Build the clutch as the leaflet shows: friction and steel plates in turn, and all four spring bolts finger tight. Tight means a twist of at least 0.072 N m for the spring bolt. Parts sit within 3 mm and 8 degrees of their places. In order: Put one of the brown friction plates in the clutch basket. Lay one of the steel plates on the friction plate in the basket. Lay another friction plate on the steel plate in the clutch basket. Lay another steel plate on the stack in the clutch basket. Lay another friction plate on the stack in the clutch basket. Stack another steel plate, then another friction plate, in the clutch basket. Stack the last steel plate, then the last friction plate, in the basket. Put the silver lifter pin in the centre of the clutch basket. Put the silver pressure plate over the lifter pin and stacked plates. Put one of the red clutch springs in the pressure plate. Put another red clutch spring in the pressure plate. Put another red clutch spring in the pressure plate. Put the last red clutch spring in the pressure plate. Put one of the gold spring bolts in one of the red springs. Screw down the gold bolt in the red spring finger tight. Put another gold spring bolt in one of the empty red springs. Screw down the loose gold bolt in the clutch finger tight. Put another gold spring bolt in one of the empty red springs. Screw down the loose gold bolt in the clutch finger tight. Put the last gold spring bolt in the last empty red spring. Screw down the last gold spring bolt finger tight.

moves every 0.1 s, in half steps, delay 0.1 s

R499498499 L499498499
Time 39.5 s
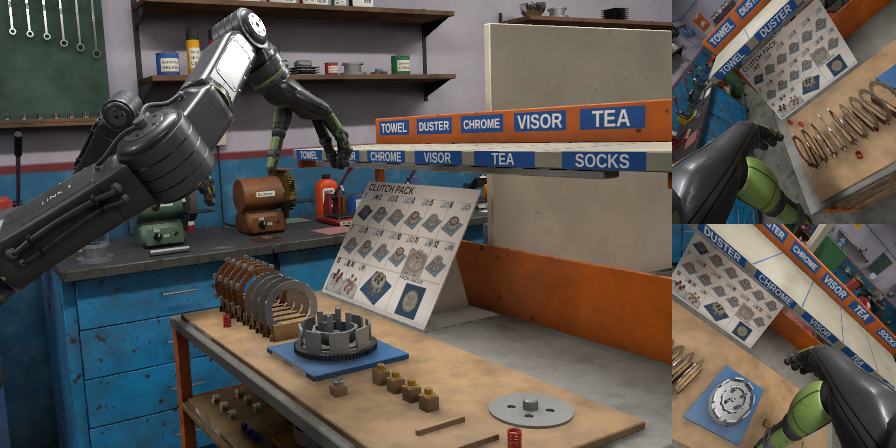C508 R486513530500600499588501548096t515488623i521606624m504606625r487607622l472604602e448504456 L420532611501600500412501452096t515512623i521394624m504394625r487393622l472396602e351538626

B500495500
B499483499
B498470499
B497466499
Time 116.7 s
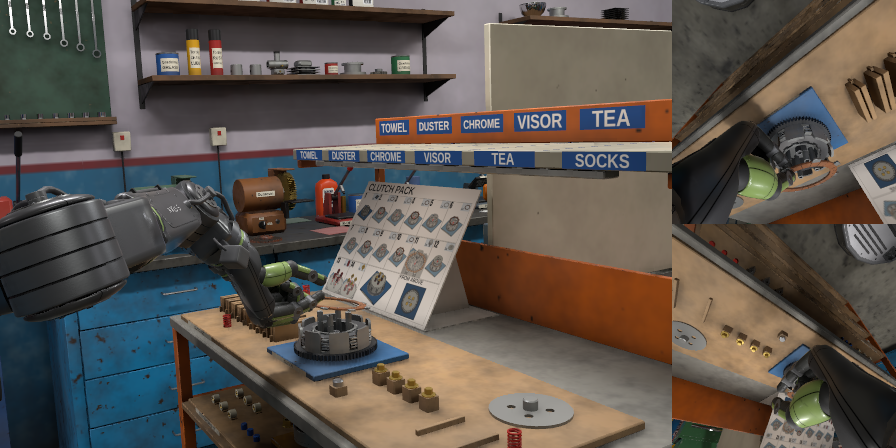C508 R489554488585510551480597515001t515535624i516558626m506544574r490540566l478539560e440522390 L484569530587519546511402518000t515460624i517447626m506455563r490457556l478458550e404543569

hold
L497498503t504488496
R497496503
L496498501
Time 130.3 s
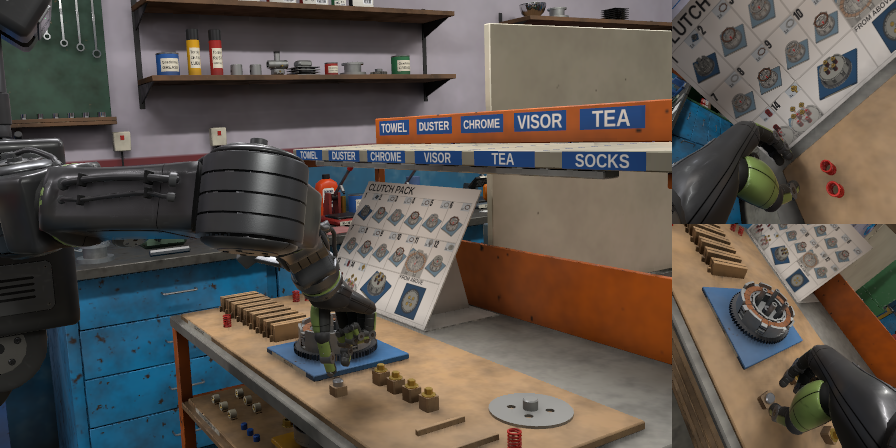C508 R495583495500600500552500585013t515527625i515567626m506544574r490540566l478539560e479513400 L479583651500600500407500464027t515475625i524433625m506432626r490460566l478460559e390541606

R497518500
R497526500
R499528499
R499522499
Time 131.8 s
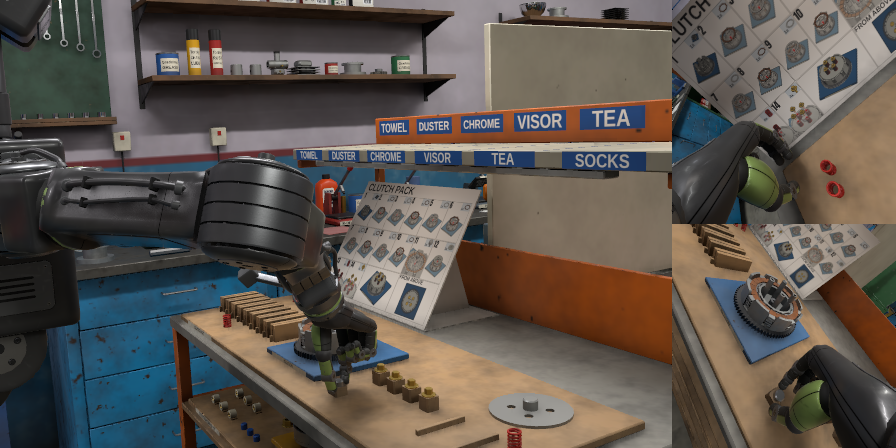C508 R495590495500600501551499586010t515528624i515562625m506544573r490540565l478539558e479517401 L479583651500600500407500464028t515475625i524432625m506432626r490460566l478460559e391541606

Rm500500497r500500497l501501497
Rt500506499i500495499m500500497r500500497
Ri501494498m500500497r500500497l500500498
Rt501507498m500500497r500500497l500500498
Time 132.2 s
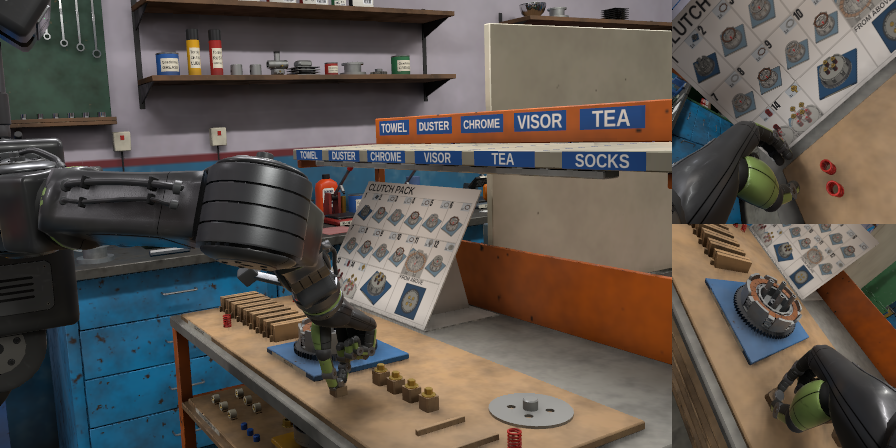C508 R495590495500600501551499586005t515532624i516559625m507544570r490540561l479540555e479516401 L479583651500600500407500464028t515475625i524432625m506432626r490460566l478460559e391541606

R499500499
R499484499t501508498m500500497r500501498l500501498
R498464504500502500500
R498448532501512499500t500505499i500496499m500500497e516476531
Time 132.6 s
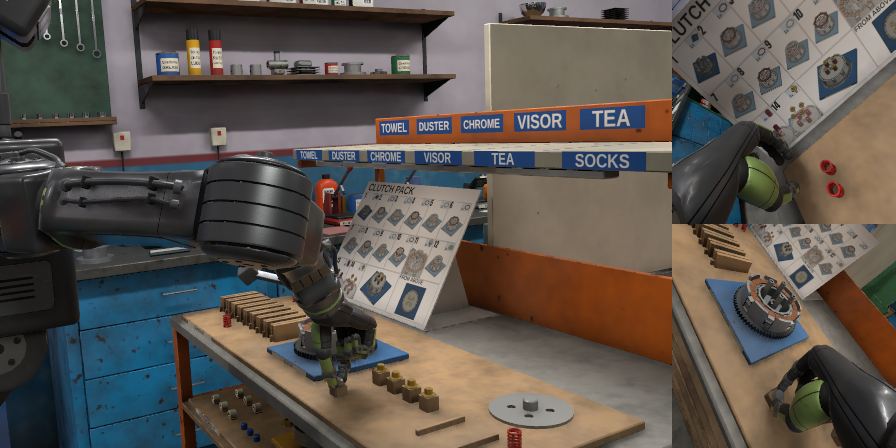C508 R496587495500600501552499586004t516532624i516559624m507544566r490541558l478541552e479515401 L480583651500600500407500464028t515475625i524432625m506432626r490460566l478460559e391541606

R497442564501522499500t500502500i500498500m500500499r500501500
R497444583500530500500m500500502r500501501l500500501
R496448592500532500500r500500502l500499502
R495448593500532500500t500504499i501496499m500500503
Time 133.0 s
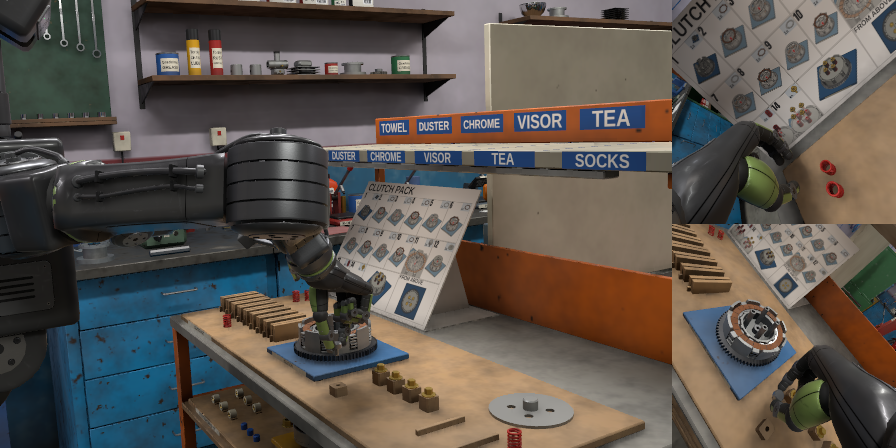C508 R495577507500600501564499577005t515532624i516560625m507544565r490542558l478541552e485511412 L479583651500600500407500464028t515475625i524432625m506432626r490460566l478460559e391541606

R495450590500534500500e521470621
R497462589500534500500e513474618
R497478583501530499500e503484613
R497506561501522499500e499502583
